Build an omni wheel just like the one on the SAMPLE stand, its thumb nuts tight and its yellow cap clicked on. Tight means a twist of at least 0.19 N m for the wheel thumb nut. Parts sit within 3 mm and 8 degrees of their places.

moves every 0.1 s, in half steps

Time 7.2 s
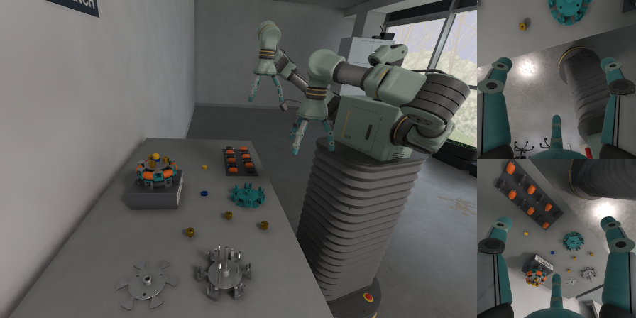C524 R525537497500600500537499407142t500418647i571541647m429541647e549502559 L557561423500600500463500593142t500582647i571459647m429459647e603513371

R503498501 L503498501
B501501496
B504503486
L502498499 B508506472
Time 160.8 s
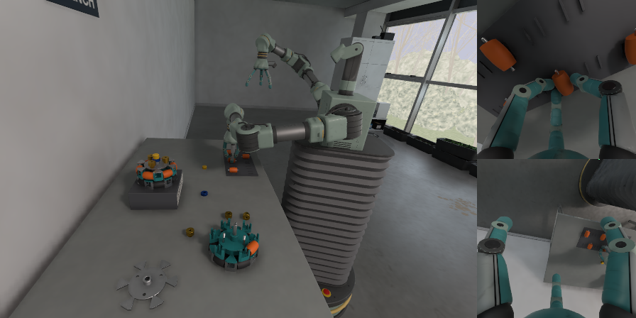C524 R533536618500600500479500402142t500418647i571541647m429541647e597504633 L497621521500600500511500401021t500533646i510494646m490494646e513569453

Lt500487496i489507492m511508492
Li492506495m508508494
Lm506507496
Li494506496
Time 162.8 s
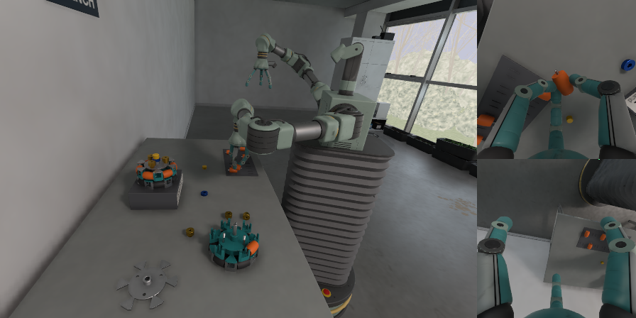C524 R533536618500600500479500402142t500418647i571541647m429541647e597504633 L504608473497599490469489406015t500531646i507496644m493495645e522553410

L526482348488538497500
L524484349488538497500
L524486349487538495500
L525488351488538494500
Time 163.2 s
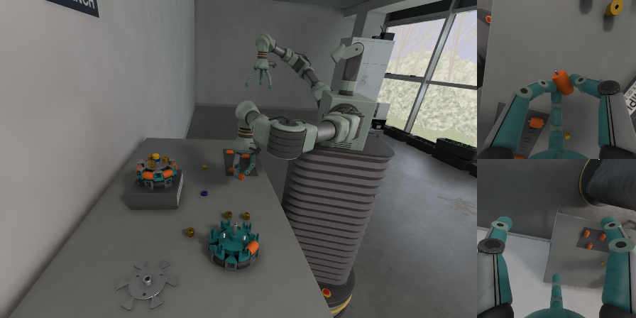C524 R533536618500600500479500402142t500418647i571541647m429541647e597504633 L507605447496599484448484416015t500531646i506496644m493496645e535547391

L526488350488538494500
L526488348488538494500i497507497m503508497
L526490348486538493500
L526490348486538493500
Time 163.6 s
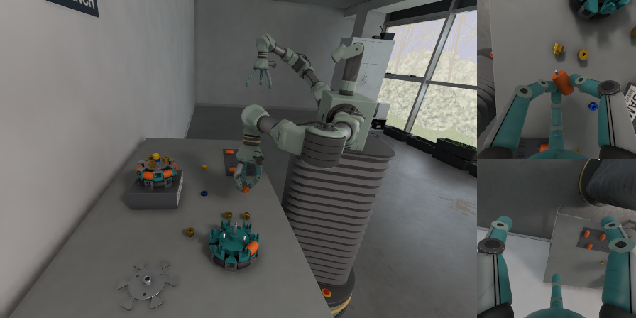C524 R533536617500600500479500402142t500418647i571541647m429541647e597504633 L511604420495598479430481431016t500531646i506496644m493496645e554545375

L525492351486538493500
L525494351488538493500
L525500356488536493500
L524502365488534493500t500487495i498507497m502508497
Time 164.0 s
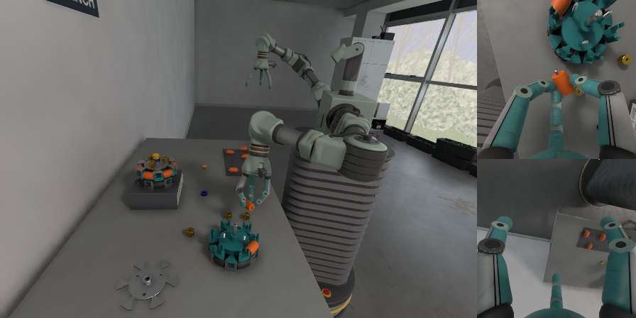C524 R533536617500600500479500402142t500418647i571541647m429541647e597504633 L515603394494596473416480450016t500531646i506496644m493496645e574548366

L519508391490528494500
R503498501 L516512422491520495500
L508510456
hold
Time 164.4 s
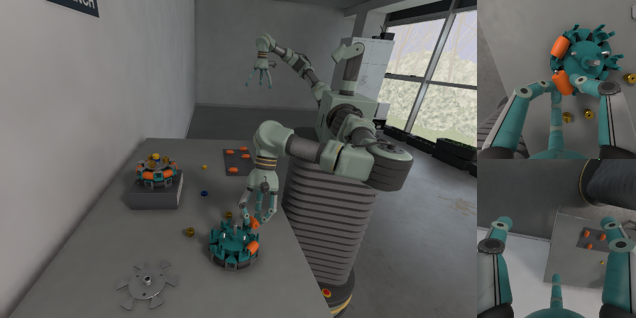C524 R533536617500600500479500402142t500418647i571541647m429541647e597504633 L518605378493595469409481463016t500531646i506496644m493496645e584551363

L503498496497502499500
hold
hold
hold
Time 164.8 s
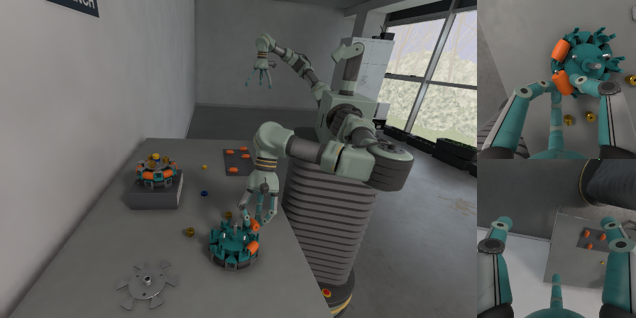C524 R533536617500600500479500402142t500418647i571541647m429541647e597504633 L518606378493595468409481464016t500531646i506496644m493496645e584551363

hold
hold
L502498504
L500498504
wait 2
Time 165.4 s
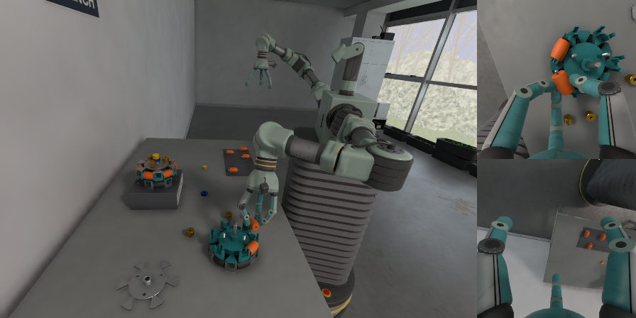C524 R533536617500600500479500402142t500418647i571541647m429541647e597504633 L518606378493595468409481464016t500531646i506496644m493496645e584551363

L503496501
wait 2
L503498501503500501500
L505498502
L507502501503500501500
L505504502
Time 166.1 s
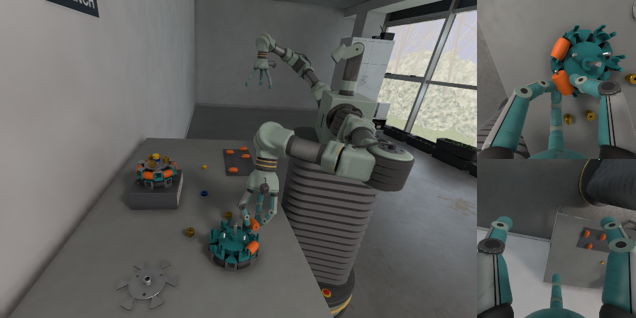C524 R533536617500600500479500402142t500418647i571541647m429541647e597504633 L518606378493595470409481463016t500531646i506496644m493496645e584551363

L505508502
L503508501
L501508502505500502500
L501504502514500507500
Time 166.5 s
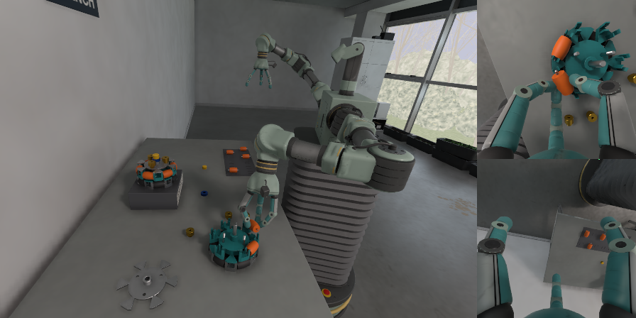C524 R533536617500600500479500402142t500418647i571541647m429541647e597504633 L518608379492595470409481463016t500531646i506496644m493496645e585551363

L503504501523500511500
L505504497528500513500
L506506495526500512500e540518496
L505508496518500509500e530518497
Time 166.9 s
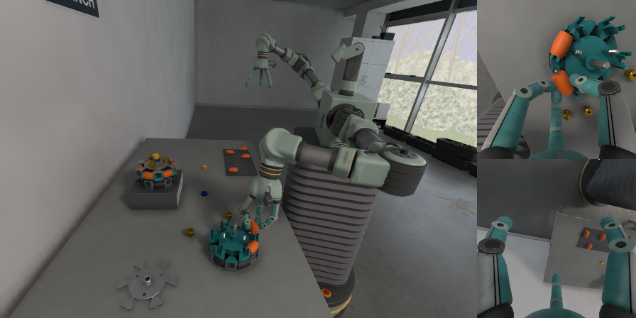C524 R533536617500600500479500402142t500418647i571541647m429541647e597504633 L518609379487598482410481461016t500531646i507496644m493496645e592553362

L503508496510500506500
L502510499
L502512499
L503512501i499508497
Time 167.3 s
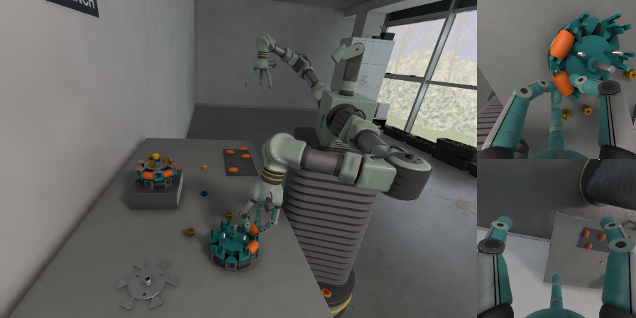C524 R533536617500600500479500402142t500418647i571541647m429541647e597504633 L518611378484598489411481460016t500531646i507496644m493496645e594555362

L504512500
L503510501
hold
hold
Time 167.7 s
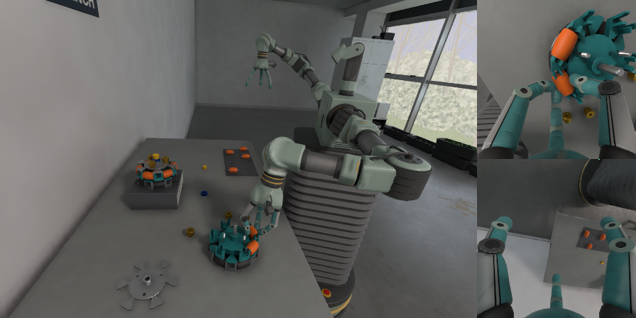C524 R533536617500600500479500402142t500418647i571541647m429541647e597504633 L518614378484598488411481460016t500531646i507496644m493496645e594555361

hold
L503496501t500488496i498505498m503505498
Lt500495498i499503499m501503499
Lt500501500i501500500m499500500
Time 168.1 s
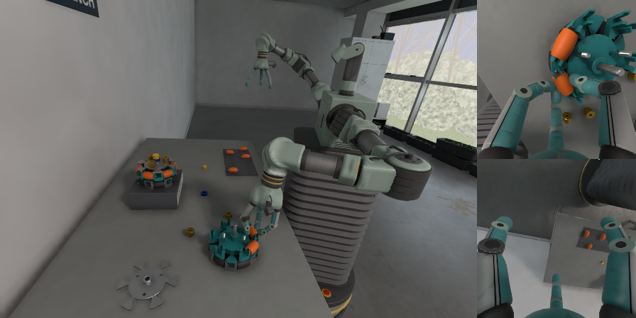C524 R533536617500600500479500402142t500418647i571541647m429541647e597504633 L518614378484598488411481460016t500532646i507496644m493495645e594555361

Lt500502500i502499500m498499500
Lt500503500i503499500m497499500
Lt500503500i504498500m496498500
Lt500509500i515492501m486492501
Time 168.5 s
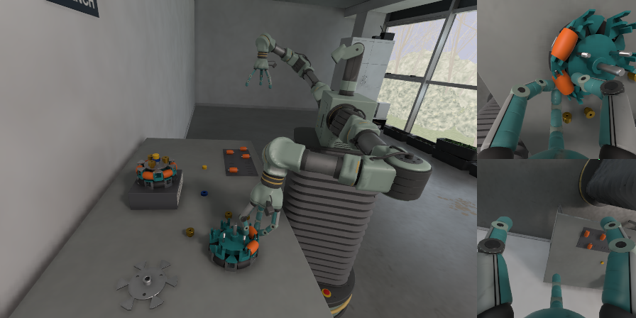C524 R533536617500600500479500402142t500418647i571541647m429541647e597504633 L518614378484598488411481460024t500536646i510494644m490494645e594555362

Lt500513500i523487502m477487501
Lt500509500i521488502m479488501
Lt500502500
Lt500496500
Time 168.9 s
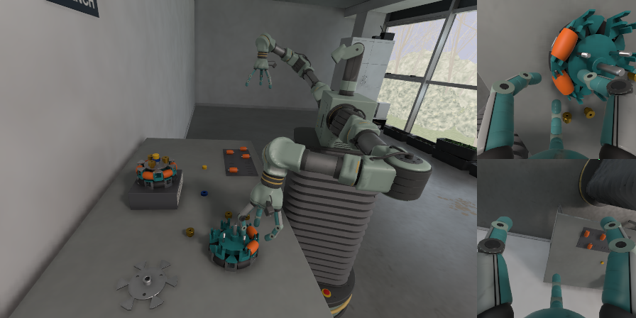C524 R533536617500600500479500402142t500418647i571541647m429541647e597504633 L518614378484598488411481460063t500545646i532482646m468481646e594555362

Lt500494500
Lt500495500i502499500
hold
hold
L502476504
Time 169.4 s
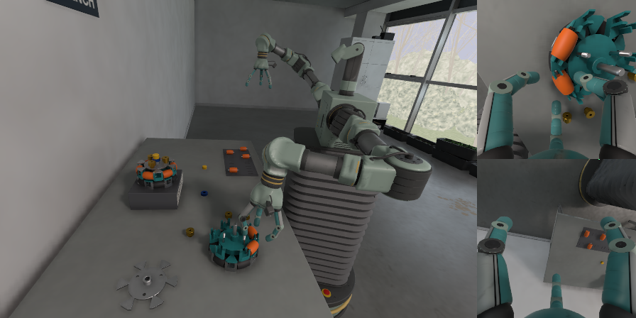C524 R533536617500600500479500402142t500418647i571541647m429541647e597504633 L518614378484598488411481460062t500540646i534480646m467481646e594555362

L502454510500504500500
L501442539498514496500
L501444572497526495500
L498456614496538491500
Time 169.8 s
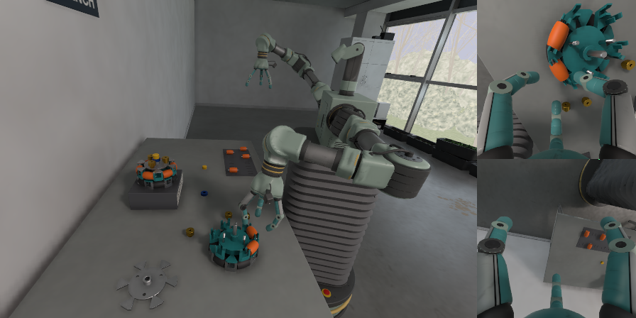C524 R533536617500600500479500402142t500418647i571541647m429541647e597504633 L518606383484598489408482466062t500540646i534480646m467481646e592553362

L498468640496548491500
L498480658497556488500
L500488664497558488500
L500494664497558488500e370462548
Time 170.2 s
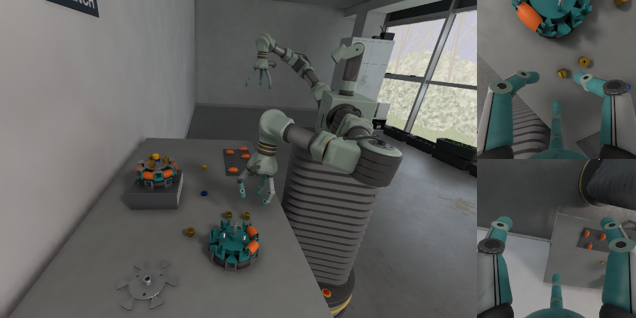C524 R533536617500600500479500402142t500418647i571541647m429541647e597504633 L518602405487599490401486491062t500540646i534480646m467481646e575548365

L500498664498558490500
L499500662498558492500
L501504661500556491500
L499506662500556491500
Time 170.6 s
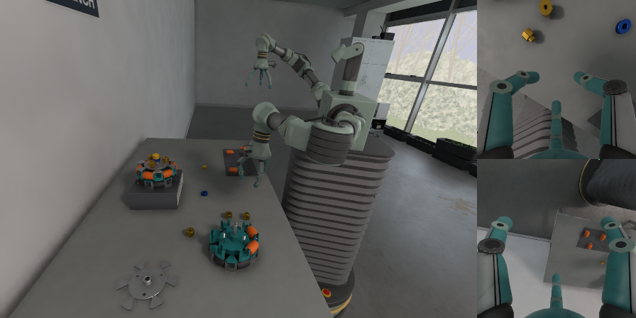C524 R533536617500600500479500402142t500418647i571541647m429541647e597504633 L517602437490599492405493530062t500540646i534480646m467481646e551542377

L499508662500558491500
L499510662500558491500
L499510662501558493500
L501512661503558492500e402494644
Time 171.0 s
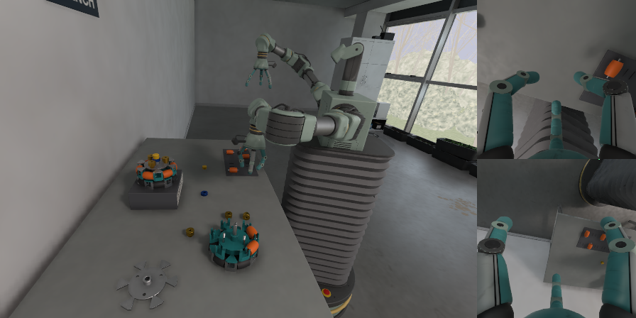C524 R533536618500600500479500402142t500418647i571541647m429541647e597504633 L517604465493600494420498561062t500540646i534480646m467481646e529540399

L501512661503558492500
L501514661503558492500
L500516659502558495500
L498518660502558495500
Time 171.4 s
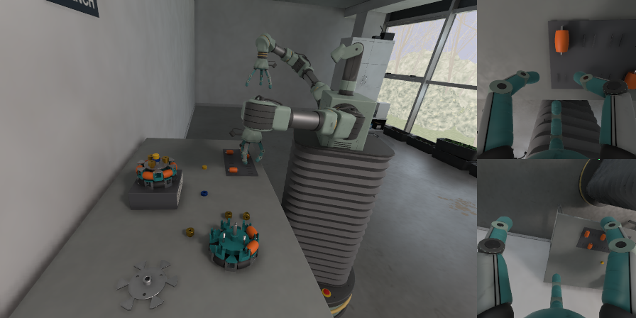C524 R533536618500600500479500402142t500418647i571541647m429541647e597504633 L517607493497600497446501584062t500540646i534480646m467481646e516539425

L499520657504556494500
L499520651504554494500
L499518638505550496500
L500514608504540498500
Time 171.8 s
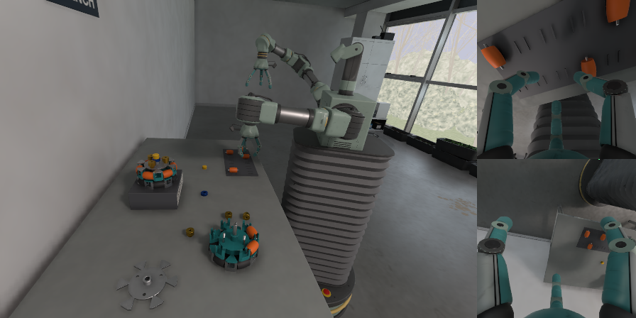C524 R533537618500600500479500402142t500418647i571541647m429541647e597504633 L516611520500600498476502597062t500540646i534480646m467481646e512541452

L501510577504528498500
L502504541504516500500
hold
hold
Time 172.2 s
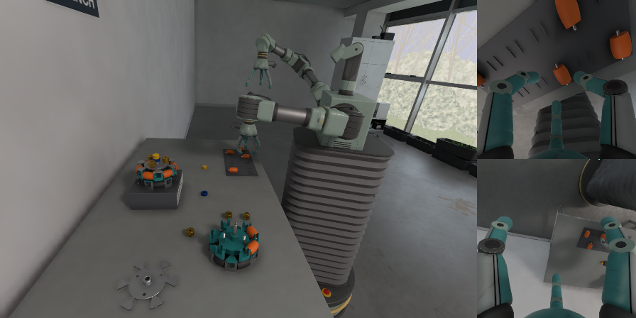C524 R533536618500600500479500402142t500418647i571541647m429541647e597504633 L517613531501600500489500599062t500540646i534480646m467481646e512542461

hold
L501498497500500500500
hold
hold
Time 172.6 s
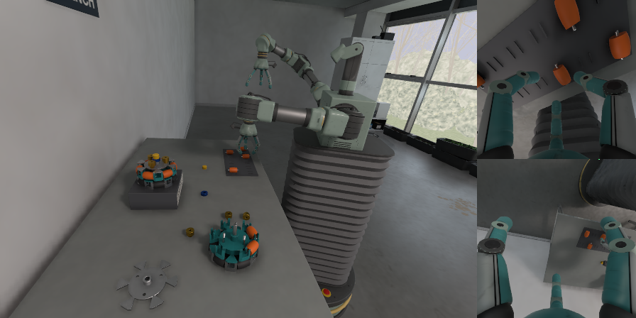C524 R533536618500600500479500402142t500418647i571541647m429541647e597504633 L516613531500600500489500599062t500540646i534480646m467481646e512542461

L503514496
L504530494
L504544494
L502544495
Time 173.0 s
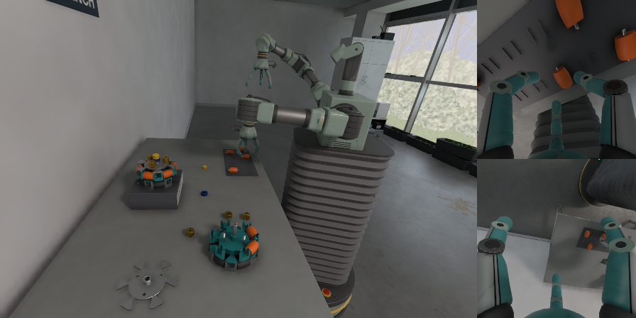C524 R533536618500600500479500402142t500418647i571541647m429541647e597504633 L517617530500600500489500599062t500540646i534480646m467481646e512545461

L503530496
hold
hold
hold
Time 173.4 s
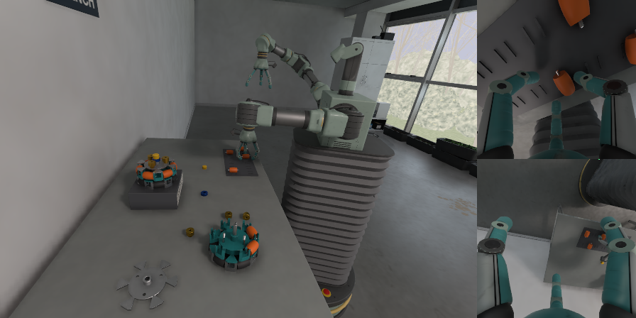C524 R533536618500600500479500402142t500418647i571541647m429541647e597504633 L517621530500600500489500599062t500540646i534480646m467481646e512548461

hold
L501498497
L500498496
L499500494
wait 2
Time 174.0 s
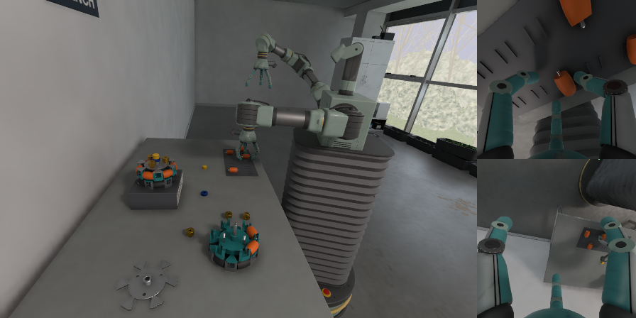C524 R533536618500600500479500402142t500418647i571541647m429541647e597504633 L516621530500600500489500599062t500540646i534480646m467481646e512548461

hold
Lt500496500i497502500m503502500
Lt500495500i496502500m504502500
Li496502500
Lt500495500i496502500m504502500
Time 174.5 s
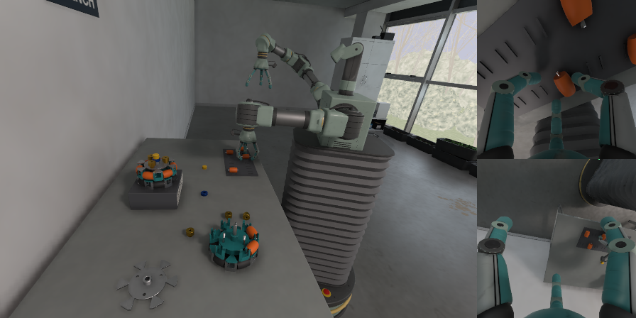C524 R533536618500600500479500402142t500418647i571541647m429541647e597504633 L516621530500600500489500599055t500535646i531482646m470482646e512548461

Lt500501500i496502500m503502500
Lt500501500i496502500m503502500
Li496502500m503502500
Li496502500m503502500
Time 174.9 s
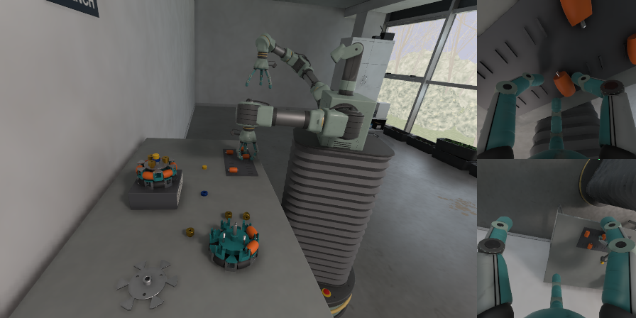C524 R533536618500600500479500402142t500418647i571541647m429541647e597504633 L516621530500600500489500599049t500536647i526484646m473484646e512548461

Li496503500m503502500
Li496503500m503502500
Li496503500m503502500
Li496502500m503502500
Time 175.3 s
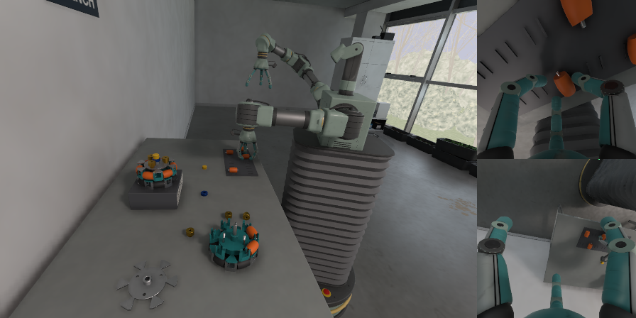C524 R533536618500600500479500402142t500418647i571541647m429541647e597504633 L516621530500600500489500599043t500536647i522487646m477487646e512548461

Li496502500m503502500
Li496502500m503502500
Li496502500m503502500
Li496502500m503502500
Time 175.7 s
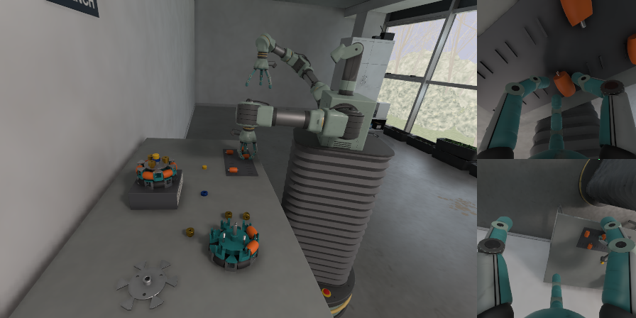C524 R533536618500600500479500402142t500418647i571541647m429541647e597504633 L516621530500600500489500599037t500536647i518490646m480489646e512548461

Li496502500m504502500
Li496503500
Li496503500m504502500
Li496503500m504502500
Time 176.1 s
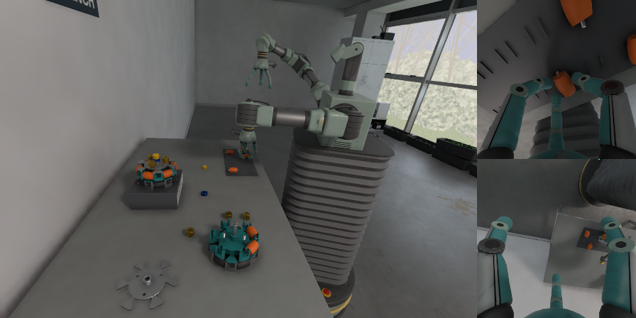C524 R533536618500600500479500402142t500418647i571541647m429541647e597504633 L516621530500600500489500599030t500536647i513493647m484491646e512548461

Li496502500
Li496502500m504502500
Lm504502500
Lm504502500
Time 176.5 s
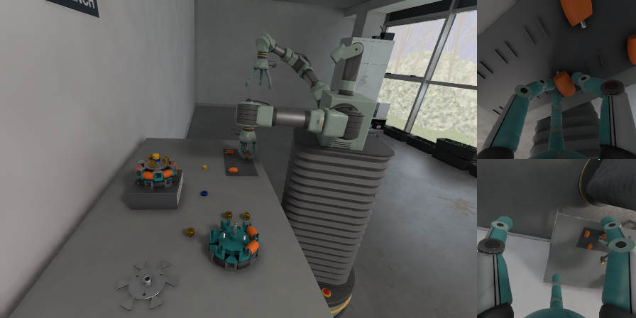C524 R533536618500600500479500402142t500418647i571541647m429541647e597504633 L516621530500600500489500599024t500536647i509495647m488493646e512548461

Lm502501500
Lt500495499i494503497m504503498
Lt500490498i489506494m509505495
Lt500488497i486508491m512507492
